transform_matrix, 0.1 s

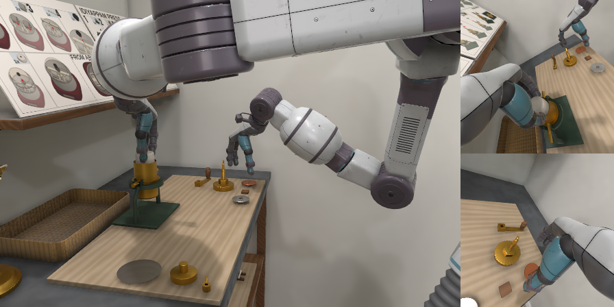R 469 -568 85, 0 0 -100, 51 -86 0, 104, tips 21 -4 153, 30 121 155, 6 120 154. L 728 -300 197, 0 0 -100, 0 100 0, 41, tips 22 -26 153, 30 -87 155, 6 -88 155. Base. Camera 476 667 433, 2 -97 -24, -100 -2 0
right matrix: 0.862 0.506 0.001 0.469 0.506 -0.862 0.003 -0.568 0.002 -0.002 -1.000 0.085; gripper: 0.104; thumb: 0.021 -0.004 0.153; index: 0.030 0.121 0.155; middle: 0.006 0.120 0.154
left matrix: -1.000 0.000 0.002 0.728 0.000 1.000 0.001 -0.300 -0.002 0.001 -1.000 0.197; gripper: 0.041; thumb: 0.022 -0.026 0.153; index: 0.030 -0.087 0.155; middle: 0.006 -0.088 0.155
base: 0.000 0.000 0.000

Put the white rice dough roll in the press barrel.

right matrix: 0.862 0.506 0.002 0.470 0.506 -0.862 0.003 -0.568 0.003 -0.002 -1.000 0.085; gripper: 0.105; thumb: 0.021 -0.005 0.153; index: 0.030 0.120 0.155
left matrix: -1.000 0.000 0.004 0.728 0.000 1.000 0.000 -0.301 -0.004 0.000 -1.000 0.191; gripper: 0.026; thumb: 0.022 -0.036 0.151; index: 0.029 -0.080 0.153; middle: 0.006 -0.083 0.154
